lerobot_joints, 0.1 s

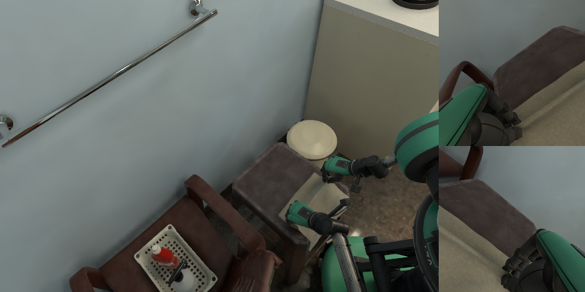R joints -59 32 12 126 -38 -33 99, 219 -397 555, 15 -3 -99, 80 -59 14, 0, tips 16 35 123, 21 47 125, 4 45 124, -13 47 122, -28 49 110. L joints 44 -2 -89 80 -6 -51 57, 347 -247 552, 7 -13 -99, -72 68 -14, 0, tips 15 -38 125, 21 -49 125, 4 -47 125, -13 -47 122, -27 -49 110. Torso joints 141. Camera 495 170 1611, 12 -57 -81, -99 -4 -12
{"right_j1.pos": -59.4, "right_j2.pos": 31.7, "right_j3.pos": 12.1, "right_j4.pos": 125.9, "right_j5.pos": -38.1, "right_j6.pos": -33.4, "right_j7.pos": 98.5, "right_grip.pos": 0, "right_thumb_x.pos": 15.7, "right_thumb_y.pos": 34.8, "right_thumb_z.pos": 122.9, "right_index_x.pos": 21.1, "right_index_y.pos": 47.3, "right_index_z.pos": 124.6, "right_middle_x.pos": 4.4, "right_middle_y.pos": 44.8, "right_middle_z.pos": 124.2, "right_ring_x.pos": -12.6, "right_ring_y.pos": 46.9, "right_ring_z.pos": 121.8, "right_little_x.pos": -28.1, "right_little_y.pos": 49.2, "right_little_z.pos": 109.5, "left_j1.pos": 43.9, "left_j2.pos": -2.1, "left_j3.pos": -88.6, "left_j4.pos": 80.1, "left_j5.pos": -6.2, "left_j6.pos": -51.1, "left_j7.pos": 57.0, "left_grip.pos": 0, "left_thumb_x.pos": 14.7, "left_thumb_y.pos": -37.6, "left_thumb_z.pos": 124.6, "left_index_x.pos": 20.8, "left_index_y.pos": -48.8, "left_index_z.pos": 125.2, "left_middle_x.pos": 3.6, "left_middle_y.pos": -46.5, "left_middle_z.pos": 125.1, "left_ring_x.pos": -13.0, "left_ring_y.pos": -47.1, "left_ring_z.pos": 121.8, "left_little_x.pos": -27.3, "left_little_y.pos": -48.6, "left_little_z.pos": 109.6, "t1.pos": 141.1}

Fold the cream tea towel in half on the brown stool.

{"right_j1.pos": -57.3, "right_j2.pos": 27.8, "right_j3.pos": 9.9, "right_j4.pos": 123.6, "right_j5.pos": -42.6, "right_j6.pos": -32.5, "right_j7.pos": 99.4, "right_grip.pos": 0, "right_thumb_x.pos": 19.6, "right_thumb_y.pos": 68.0, "right_thumb_z.pos": 106.8, "right_index_x.pos": 17.9, "right_index_y.pos": 26.8, "right_index_z.pos": 113.1, "right_middle_x.pos": 5.2, "right_middle_y.pos": 36.8, "right_middle_z.pos": 119.2, "right_ring_x.pos": -12.6, "right_ring_y.pos": 47.0, "right_ring_z.pos": 121.9, "right_little_x.pos": -28.0, "right_little_y.pos": 49.2, "right_little_z.pos": 109.5, "left_j1.pos": 42.9, "left_j2.pos": -0.8, "left_j3.pos": -89.4, "left_j4.pos": 79.7, "left_j5.pos": -8.1, "left_j6.pos": -48.4, "left_j7.pos": 57.6, "left_grip.pos": 0, "left_thumb_x.pos": 20.6, "left_thumb_y.pos": -77.0, "left_thumb_z.pos": 103.1, "left_index_x.pos": 18.9, "left_index_y.pos": -27.0, "left_index_z.pos": 114.1, "left_middle_x.pos": 5.3, "left_middle_y.pos": -36.2, "left_middle_z.pos": 119.3, "left_ring_x.pos": -12.9, "left_ring_y.pos": -47.7, "left_ring_z.pos": 121.8, "left_little_x.pos": -27.2, "left_little_y.pos": -48.5, "left_little_z.pos": 109.6, "t1.pos": 141.1}
